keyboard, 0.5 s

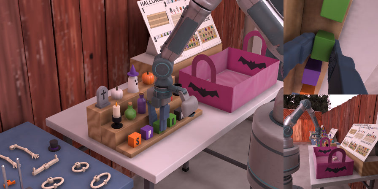R 71 815 1410, 0 100 0, 75 0 -67, 28. Base. Camera 861, 0 43 90, 100 1 0

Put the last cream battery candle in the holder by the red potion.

> z15
